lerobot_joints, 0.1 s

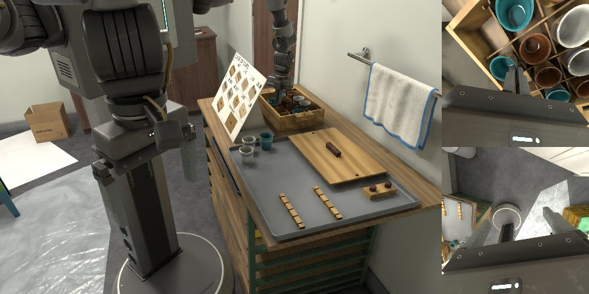R joints 113 34 -108 97 -83 18 151, 544 -275 431, 0 0 -100, 0 -100 0, 110. L joints 50 93 -135 82 -10 10 10, 47 716 82, -10 -2 -99, 97 23 -10, 5. Torso joints 884. Base. Camera 863 -449 718, -62 58 -53, 71 70 -7
{"right_j1.pos": 113.3, "right_j2.pos": 33.9, "right_j3.pos": -108.5, "right_j4.pos": 97.1, "right_j5.pos": -82.7, "right_j6.pos": 18.4, "right_j7.pos": 151.2, "right_grip.pos": 100, "left_j1.pos": 49.9, "left_j2.pos": 92.5, "left_j3.pos": -135.3, "left_j4.pos": 82.4, "left_j5.pos": -10.4, "left_j6.pos": 10.1, "left_j7.pos": 10.0, "left_grip.pos": 4, "t1.pos": 884.1, "forward.pos": 0.0, "left.pos": 0.0, "turn_left.pos": 0.0}

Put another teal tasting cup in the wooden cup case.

{"right_j1.pos": 113.3, "right_j2.pos": 33.9, "right_j3.pos": -108.5, "right_j4.pos": 97.0, "right_j5.pos": -82.7, "right_j6.pos": 18.4, "right_j7.pos": 151.2, "right_grip.pos": 100, "left_j1.pos": 49.5, "left_j2.pos": 91.8, "left_j3.pos": -135.8, "left_j4.pos": 81.8, "left_j5.pos": -9.6, "left_j6.pos": 10.3, "left_j7.pos": 10.7, "left_grip.pos": 0, "t1.pos": 884.2, "forward.pos": 0.0, "left.pos": 0.1, "turn_left.pos": 0.0}
